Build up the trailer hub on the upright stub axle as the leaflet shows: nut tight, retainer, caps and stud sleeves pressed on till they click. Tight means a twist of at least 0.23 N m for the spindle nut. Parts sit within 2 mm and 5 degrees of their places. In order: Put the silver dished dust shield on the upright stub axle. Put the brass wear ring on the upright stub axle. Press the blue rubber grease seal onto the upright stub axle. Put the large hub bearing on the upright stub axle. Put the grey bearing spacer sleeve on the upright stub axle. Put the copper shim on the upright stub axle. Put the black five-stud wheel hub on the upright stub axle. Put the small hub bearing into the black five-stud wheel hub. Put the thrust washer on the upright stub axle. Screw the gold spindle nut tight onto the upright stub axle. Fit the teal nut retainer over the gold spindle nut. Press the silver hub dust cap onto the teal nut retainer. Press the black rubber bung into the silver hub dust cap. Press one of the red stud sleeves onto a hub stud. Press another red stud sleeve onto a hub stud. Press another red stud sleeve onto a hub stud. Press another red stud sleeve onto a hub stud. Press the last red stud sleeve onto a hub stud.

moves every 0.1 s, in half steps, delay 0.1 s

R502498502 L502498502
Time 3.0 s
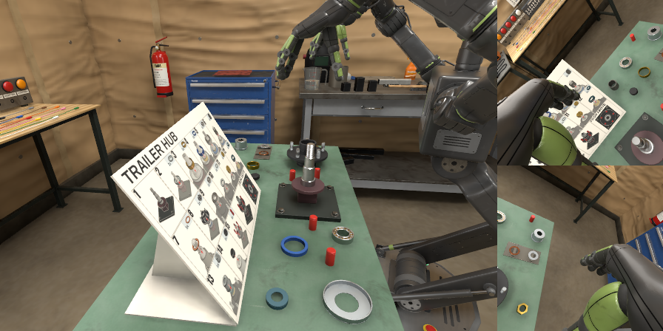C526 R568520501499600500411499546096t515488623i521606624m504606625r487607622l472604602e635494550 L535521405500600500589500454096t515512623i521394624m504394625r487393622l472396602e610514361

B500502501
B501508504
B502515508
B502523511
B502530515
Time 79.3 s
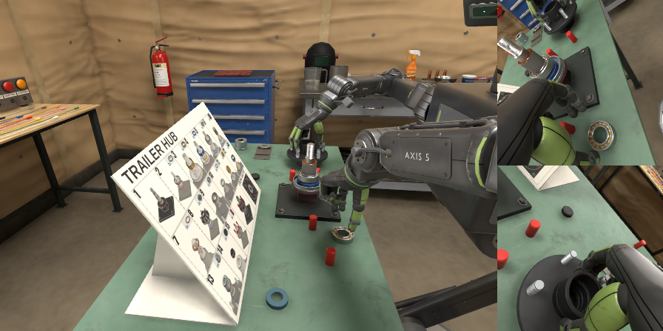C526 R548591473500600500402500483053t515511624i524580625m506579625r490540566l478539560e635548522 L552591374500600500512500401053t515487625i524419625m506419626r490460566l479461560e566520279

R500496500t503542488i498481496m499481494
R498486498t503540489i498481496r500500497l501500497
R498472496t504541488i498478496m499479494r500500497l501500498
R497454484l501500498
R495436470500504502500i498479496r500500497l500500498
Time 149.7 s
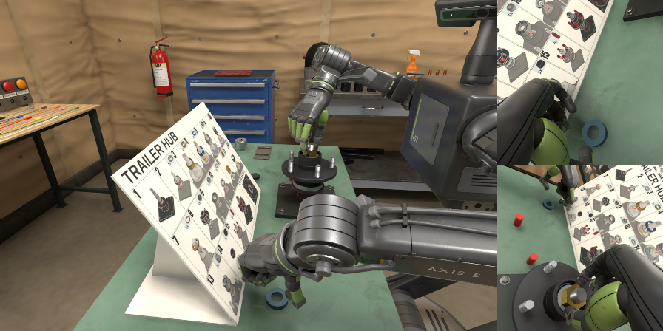C526 R538566409500600500431500427015t515525624i515566625m507543572r490541563l479540558e568524504 L511597334504600503560500420029t516484607i516422608m506457574r490460566l478461560e593542289

R502498502500510500500t501512498i501492498e503484494
R502498502500530500500t501513497i501490498m500500498r500500499
R502498500500542502500t501514497i501489498l500500499
R502498500500544502500t502515496i501488497r500501499
R500498502500546500500t505517496i502487496r500501499
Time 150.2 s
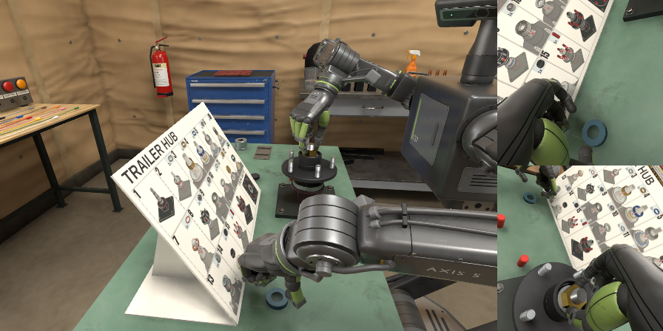C526 R538566409500600499414499448014t511526624i516565625m507543569r490541562l479540556e569518500 L512597333504600503560500420029t516484607i516422608m506457574r490460566l478461560e593542289

R500498502500546500500t507518496i501486496m500501499l500500499
R502498502500546500500t509519495i501485495r500500499
R502498502500548500500t511521494i501485495
R502498504502548500500t513522494i501483495m500500499r500500499l501501499
R502496504502546500500t515523493i502483494
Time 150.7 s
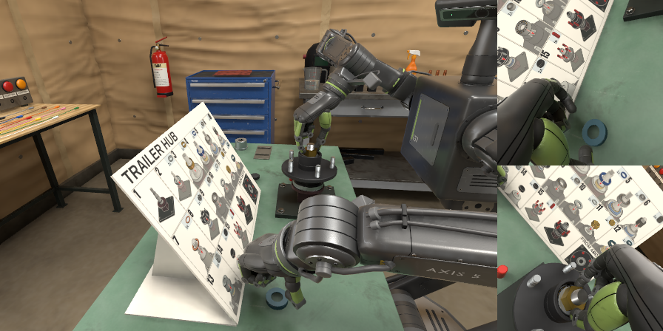C526 R538566409500600499401500489013t507526624i516565625m507544568r490541560l478540555e569512491 L511597333504600503560500420029t516484607i516422608m506457574r490460566l478461560e593542289

R502496504500540500500t516524493i502482494r500501499
R502496504500528500500t517525492i502480493m500500499
R502498502500494500500t517526492i501480493l500500499
Rt518528491i501479492r500500499
Rt518529490i501478492m500500499
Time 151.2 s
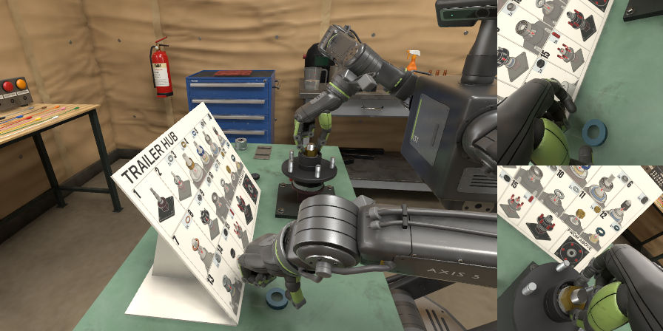C526 R538566409500600499400500500013t508526624i517565625m507544567r490542559l479541554e569510488 L512597334504600503560500420029t516484607i516422608m506457574r490460566l478461560e593542289

Rt518530489i502477491
Rt518531488i502476491r499500499
Rt514525493i502482494r500500499 L502500502
Rt505508499i501493499 L502512504
R502496504t500499500i501501500r500500501 L502524504
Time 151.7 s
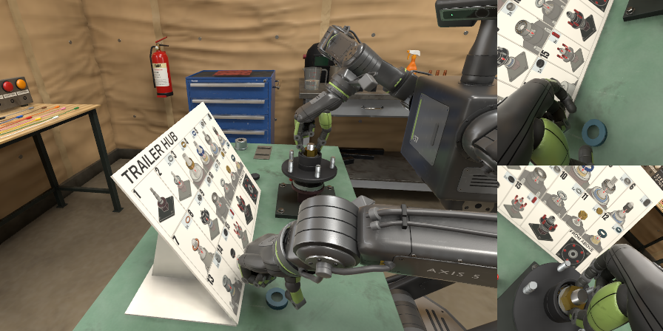C526 R538566409500600499400500500014t508526624i516565625m507544566r490542558l479541553e569510488 L511599334504600503560500420029t516484607i516422608m506457574r490460566l478461560e593542289

Rt500497500i500503500 L502532504
R502492502t500495500i500505500 L502536504e494496503
R504480502t504491500i499510500m500500504r500500502l500500502 L502528504e490490505
R504470502t505493500i499508500m500500506r500500503 L502518502
R502466502t505497500i499504500m499500506r500501503 L502508500
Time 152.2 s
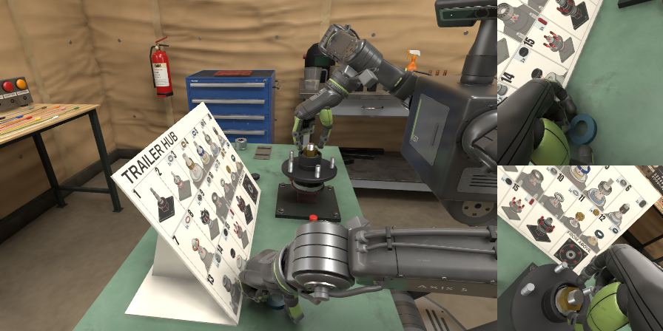C526 R538563409500600499400500501028t511517624i515575625m507544569r490542561l478541555e570509488 L511607334504600503560500420029t516484607i516422608m506457574r490460566l478461560e591541290

R502464500t504500500m499500504r500500502l500500502
R502478502t502501500m500500503r500500502
R502492502r500500502l500500502
Rm500500501r500500502l500500502
Rr500499501
Rr500499501
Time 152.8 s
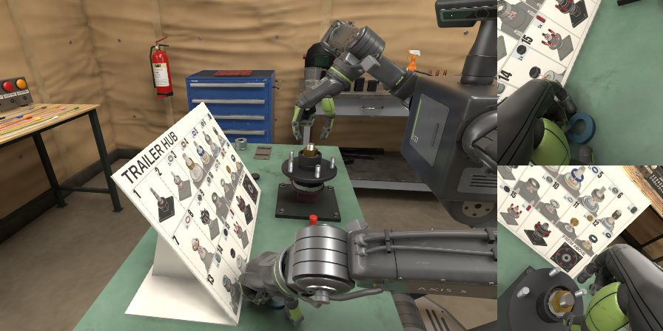C526 R538558409500600499400500501027t514517624i515576625m506544574r490541565l478540558e571507488 L511608334504600503560500420029t516484607i516422608m506457574r490460566l478461560e591541290

Rt501497501i501504501m500500504l501499501
Rt500488502i501514502m499504521r500499501
Rt500478501i504522501m498525543
Rt500476498i506520499m500548543l500499501
Rt501483497i506515497m501556527
Ri505508498m502534508
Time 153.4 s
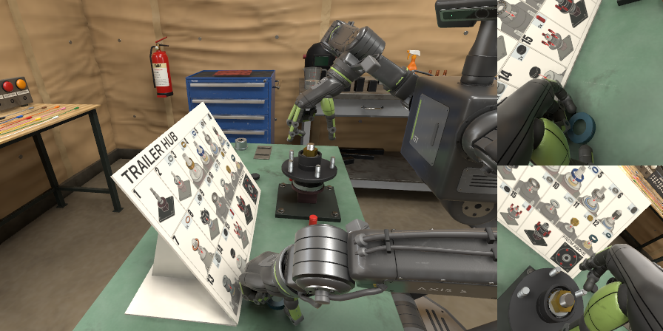C526 R538558409500600499400500501088t515491624i521601626m505588625r490540566l479539560e571507488 L511608334504600503560500420029t516484607i516422608m506457574r490460566l478461560e591541290

Rm501519500
hold
Rt500499500
Rm500501500
hold
R495500514t500512501i500486501m500487500 Lt500495500i500505500
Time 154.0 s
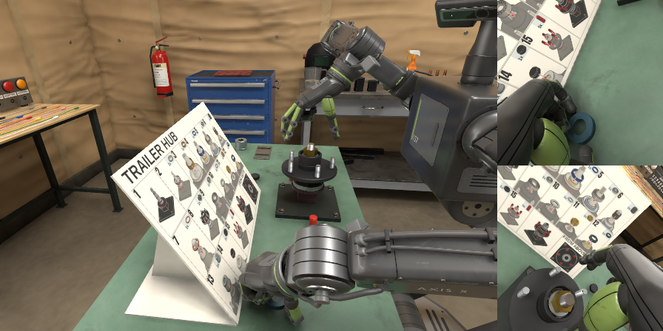C526 R538558409500600499400500501096t515488623i524606624m506606625r490540566l478539560e571507488 L511608334504600503560500420029t516484607i516422608m506457574r490460566l478461560e591541290

R485504537 Li501505500
R474506565t500514501i500488500m500488500 Li501505500
R464510586i500489499m500487500 Lt501497500i501505500
R458512596i500495500 Li501505500
R457512598i500494500m500495500 Lt500501500i500501500
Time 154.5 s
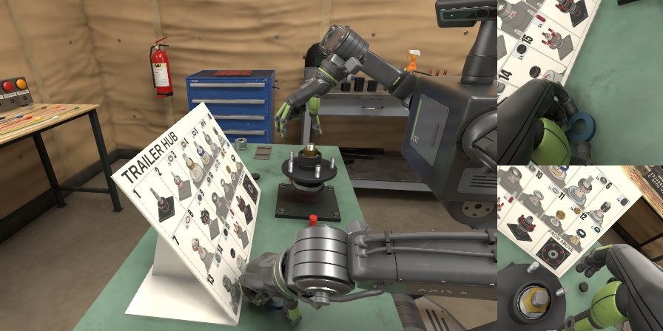C526 R531561425500600499400500502067t516505627i524586625m506587625r490540566l478539560e573513504 L511608334504600503560500420022t516479607i517428608m506457574r490460566l478461560e591541290

R456512596t500503498m500498500 Lt500498499i500502499m500500498r500500498l501499498
R456514596t500498499i500498500e528526566 Lt500497499i500503499m500500497r500500497
R458516596t500504500i500496500m500496500r500500499l500501499 Lt500496499i500505499m500500497l501499497
R459518598t500502500i500499500m500499500r499500500l501500500 L502498502t501495499m500500497r500500497
R456520596t500507500i500497500m500498500r500500499l501500499 L502488504t500497499i500504499m500500497r500500497l500500498
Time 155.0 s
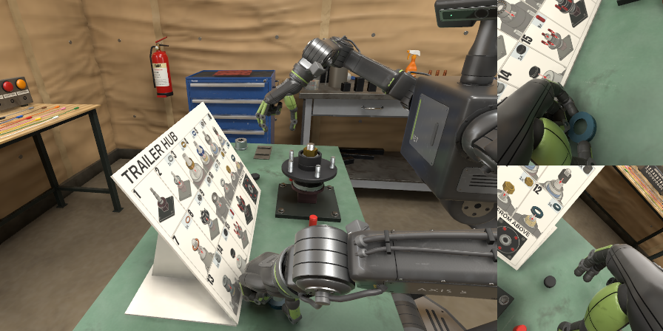C526 R518565451500600500400500501060t515506624i524581625m506582625r490540566l478539559e581521522 L511608334504600503560500420021t516479606i517429607m506457571r490460563l479460557e591541290

R456520596t500504500i500502500m500501500r500500501l501500500 L505472506t500498499i500502499m500500497r500500497l500500498
R456520596 L509454515m500500497r500499498l500500498
R458520596i500502500l500500501 L517438535
R458520596 L525430554i501504499m500499500
R457520598 L532432569
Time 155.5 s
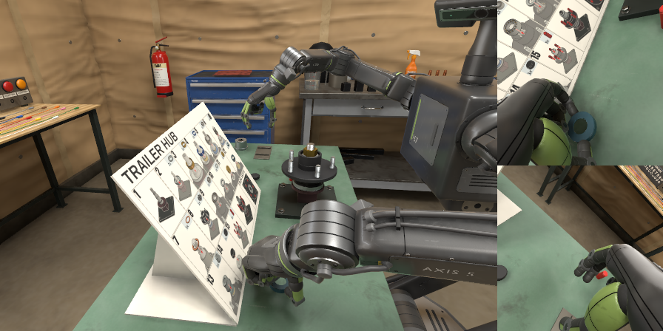C526 R505571478500600500400500501057t515511624i524583625m506582625r490540566l479539560e587530532 L514597339504600503560500420020t517478606i517429608m506456567r490459560l479460554e594540289

R456522596e511520515 L535436577
R456522596e509516511 L534440583t500498500l500499500
R458526592500500502500 L534446585i501505499m500500499r500499499l500499499
R460534588 L532448589i500505499m500500498
R470542567 L532448589t499499499i500503499m500500499e474454522
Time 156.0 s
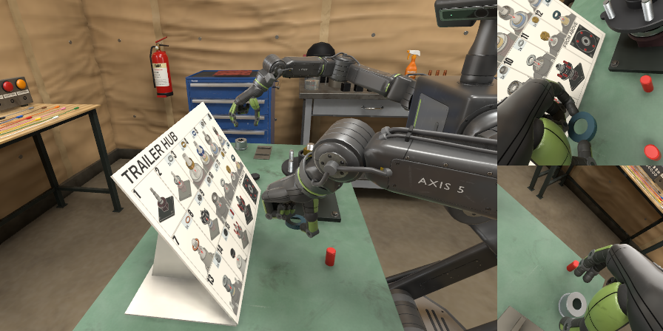C526 R493578504500600500400500501057t515511624i524583625m506583625r490540566l479539560e588536534 L523581361504600503560500420021t517478607i517429608m506456567r490459559l478459554e591530292

R485544537 L532450589l501500501e472448529
R497532514 L532452589m500501501r500500501
R500512504 L532452589
L530452590
R502498498 L530456592
